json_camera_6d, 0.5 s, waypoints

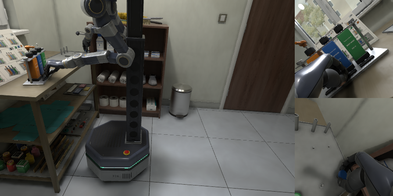R -593 -464 1744, -5 89 44, -57 -39 72, 20, tips 15 30 124, 23 64 125, 6 66 125, -10 40 58, -21 40 53. L -631 -157 1160, -62 70 35, 78 55 28, 0, tips 14 -49 123, 22 -56 126, 3 -51 126, -13 -47 122, -28 -49 109. Base. Camera 1199, 5 -89 -45
{"right": {"position": [-0.593, -0.464, 1.744], "rotation": [-0.818, 0.220, -0.531, -0.573, -0.390, 0.721], "gripper": 0.020, "thumb": [0.015, 0.030, 0.124], "index": [0.023, 0.064, 0.125], "middle": [0.006, 0.066, 0.125], "ring": [-0.010, 0.040, 0.058], "little": [-0.021, 0.040, 0.053]}, "left": {"position": [-0.631, -0.157, 1.160], "rotation": [-0.002, -0.449, 0.894, 0.784, 0.554, 0.279], "gripper": 0.000, "thumb": [0.014, -0.049, 0.123], "index": [0.022, -0.056, 0.126], "middle": [0.003, -0.051, 0.126], "ring": [-0.013, -0.047, 0.122], "little": [-0.028, -0.049, 0.109]}, "base": [0.000, 0.000, 0.000]}

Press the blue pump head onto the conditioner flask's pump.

{"right": {"position": [-0.605, -0.466, 1.645], "rotation": [-0.801, 0.228, -0.553, -0.596, -0.387, 0.704], "gripper": 0.005, "thumb": [0.017, 0.050, 0.117], "index": [0.022, 0.054, 0.122], "middle": [0.006, 0.055, 0.121], "ring": [-0.011, 0.042, 0.057], "little": [-0.021, 0.041, 0.051]}, "left": {"position": [-0.634, -0.152, 1.160], "rotation": [-0.005, -0.448, 0.894, 0.787, 0.550, 0.280], "gripper": 0.000, "thumb": [0.015, -0.049, 0.122], "index": [0.021, -0.050, 0.124], "middle": [0.004, -0.048, 0.124], "ring": [-0.013, -0.047, 0.122], "little": [-0.027, -0.049, 0.109]}, "base": [0.000, 0.000, 0.000]}
